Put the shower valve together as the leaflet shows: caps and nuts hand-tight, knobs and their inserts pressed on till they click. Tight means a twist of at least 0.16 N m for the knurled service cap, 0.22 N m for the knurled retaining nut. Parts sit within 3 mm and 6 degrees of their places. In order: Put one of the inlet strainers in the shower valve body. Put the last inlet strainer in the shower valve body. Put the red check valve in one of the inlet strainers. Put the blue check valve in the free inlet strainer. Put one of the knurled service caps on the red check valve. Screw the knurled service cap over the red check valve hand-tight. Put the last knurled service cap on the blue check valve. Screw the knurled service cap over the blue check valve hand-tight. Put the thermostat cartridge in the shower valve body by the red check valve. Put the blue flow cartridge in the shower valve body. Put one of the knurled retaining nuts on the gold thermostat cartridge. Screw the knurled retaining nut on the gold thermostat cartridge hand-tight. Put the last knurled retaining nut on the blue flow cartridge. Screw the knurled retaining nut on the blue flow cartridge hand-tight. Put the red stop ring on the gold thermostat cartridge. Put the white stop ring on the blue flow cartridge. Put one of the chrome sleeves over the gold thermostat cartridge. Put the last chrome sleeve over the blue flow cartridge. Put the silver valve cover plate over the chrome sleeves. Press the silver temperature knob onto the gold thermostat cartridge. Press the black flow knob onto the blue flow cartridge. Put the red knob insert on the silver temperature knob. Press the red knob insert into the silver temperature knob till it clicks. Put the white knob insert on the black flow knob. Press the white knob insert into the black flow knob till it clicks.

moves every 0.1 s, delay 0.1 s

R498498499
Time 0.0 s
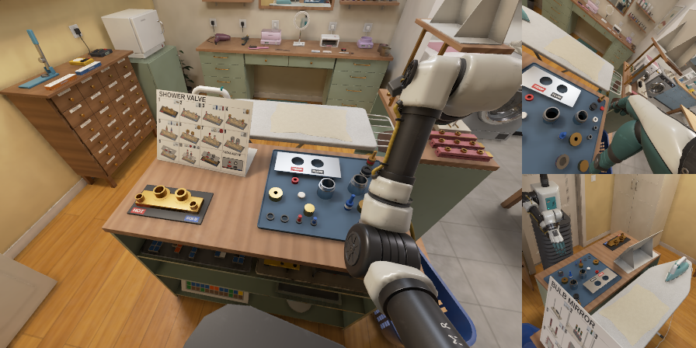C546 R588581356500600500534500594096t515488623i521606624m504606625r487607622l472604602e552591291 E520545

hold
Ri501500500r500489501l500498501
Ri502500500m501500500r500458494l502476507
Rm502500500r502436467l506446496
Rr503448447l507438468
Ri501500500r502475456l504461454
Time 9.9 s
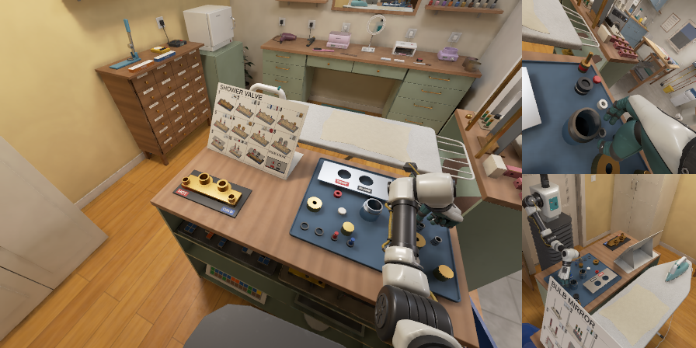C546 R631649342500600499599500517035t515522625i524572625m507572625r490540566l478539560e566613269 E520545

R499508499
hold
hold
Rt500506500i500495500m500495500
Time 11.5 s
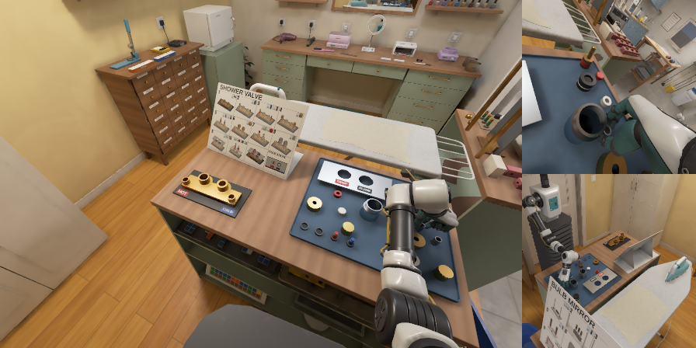C546 R631651342500600500599500517011t515533624i524558626m507561625r490540565l479539559e566614269 E520545

Rt501513496i499495498m499493497r500500497
R499493500t501513496i499494498m500492497r500500497l501501497
R499485500
R499473500m500492497r500500497
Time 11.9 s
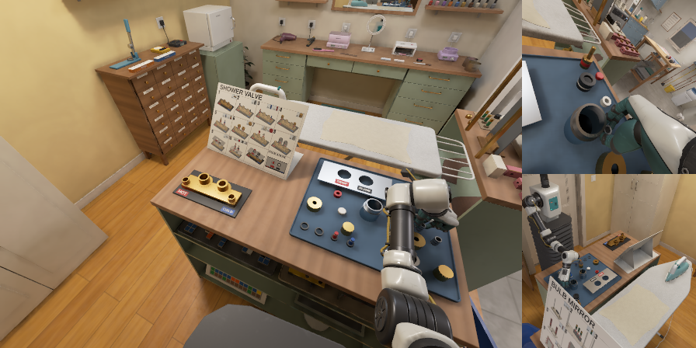C546 R631649342500600500599500517011t515534625i524558625m506561626r490540561l479540555e566614269 E520545

R498463499r500500497l500500498
R498456499
R499456500r500501497l500500498
R499463500m500491496l500501498
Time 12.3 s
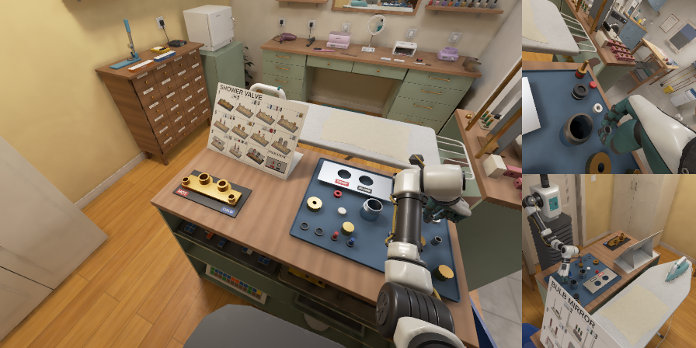C546 R631635342500600501599500517011t515534625i524558625m506561626r490540558l479540553e567611272 E520545

R499472500
R498482499r500501499
Rl500501499
hold
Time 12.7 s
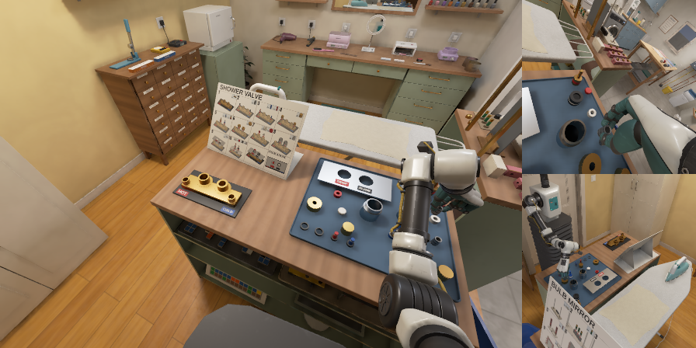C546 R631627342500600500599500517011t515534625i524558625m507561626r490541557l478541551e568609274 E520545

Rr499501499
hold
R499498499
B500501505
B499503513
B498506521
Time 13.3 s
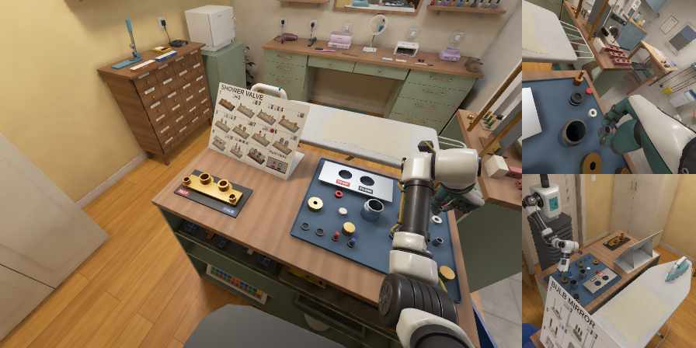C546 R631627342500600500599500517011t515534625i524558625m507561626r490542556l478542551e568609274 E520545

B498509530
B498511539
B497513547
B496515554
